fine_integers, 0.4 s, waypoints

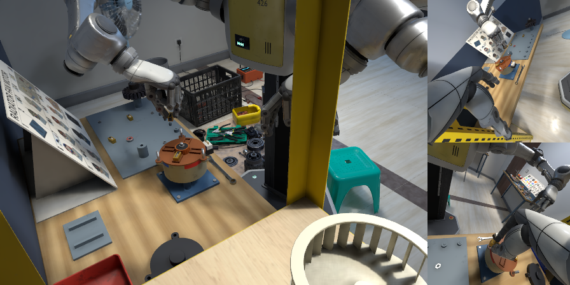R 529 80 150, -5 5 -100, -63 78 7, 0, tips 17 39 134, 18 62 136, 7 49 68, -11 47 60. L 438 390 187, -1 0 -100, -61 79 0, 104, tips 9 10 133, 26 -112 134, 7 -112 135, -11 -43 71. Base. Camera 930 704 553, -53 -63 -56, -72 69 -8
52872,8017,15031,10347,-29324,-998,32,1662,3889,13416,1759,6220,13575,735,4862,6802,-1065,4702,6002,43845,38986,18672,10182,-29672,-47,10370,876,1011,13281,2612,-11198,13450,682,-11238,13507,-1058,-4330,7122,0,0,0

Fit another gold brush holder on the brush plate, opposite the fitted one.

52993,12534,14119,8118,-30176,-1289,0,1741,4899,13087,1904,5204,13249,734,4860,6787,-1063,4707,5997,43909,38977,18687,10183,-29672,-33,10311,909,933,13368,2609,-11215,13445,720,-11318,13545,-1056,-4330,7131,0,1,0
